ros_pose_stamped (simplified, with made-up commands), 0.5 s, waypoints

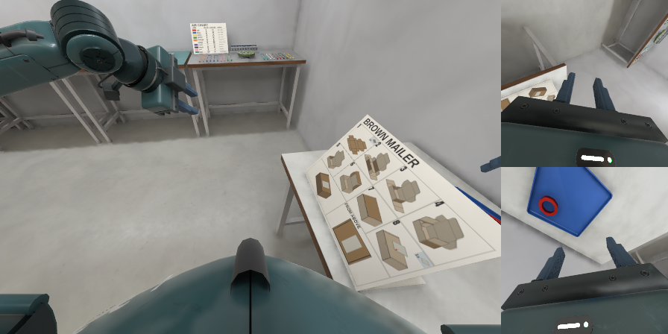R 427 -713 193, 30 -14 -94, 41 91 0, 78. L 522 147 349, 66 -30 -69, 73 4 68, 35. Base. Head 0 45. Camera 111 0 530, 71 0 -71, 0 -100 0
right_pose: {position: {x: 0.4267, y: -0.7130, z: 0.1933}, orientation: {x: 0.207, y: 0.964, z: -0.036, w: 0.164}}
right_gripper: {position: 0.0783}
left_pose: {position: {x: 0.5219, y: 0.1468, z: 0.3492}, orientation: {x: 0.677, y: 0.621, z: 0.153, w: 0.365}}
left_gripper: {position: 0.0352}
base: {forward: 0.0000, left: 0.0000, turn_left: 0.000}
head: {pan: 0.000, tilt: 0.784}

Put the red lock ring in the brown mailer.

right_pose: {position: {x: 0.3649, y: -0.7874, z: 0.0647}, orientation: {x: 0.196, y: 0.958, z: -0.043, w: 0.203}}
left_pose: {position: {x: 0.5214, y: 0.1469, z: 0.3493}, orientation: {x: 0.677, y: 0.621, z: 0.153, w: 0.365}}
base: {forward: 0.0007, left: -0.0001, turn_left: 0.000}
